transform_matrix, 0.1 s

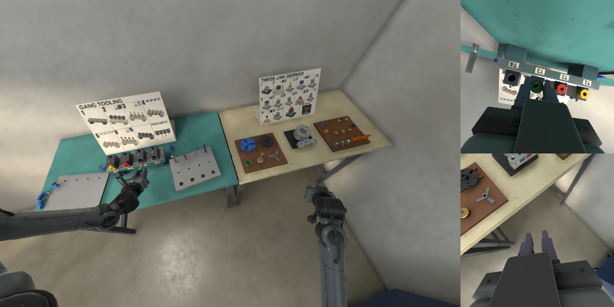R 531 -294 984, 61 -11 -79, -4 -99 11, 20. L 413 537 950, 75 43 -51, -53 85 -6, 27. Base. Head 15 60. Camera 225 17 1674, 49 13 -86, 26 -97 0
right matrix: 0.795 -0.039 0.606 0.531 0.035 -0.993 -0.111 -0.294 0.606 0.109 -0.788 0.984; gripper: 0.020
left matrix: -0.404 -0.526 0.748 0.413 -0.311 0.848 0.429 0.537 -0.860 -0.059 -0.506 0.950; gripper: 0.027
base: 0.000 0.000 0.000
head: 0.260 1.039

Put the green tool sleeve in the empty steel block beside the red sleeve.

right matrix: 0.795 -0.040 0.606 0.531 0.035 -0.993 -0.111 -0.294 0.606 0.109 -0.788 0.984
left matrix: -0.433 -0.497 0.752 0.417 -0.254 0.868 0.427 0.546 -0.865 -0.006 -0.502 0.947; gripper: 0.000
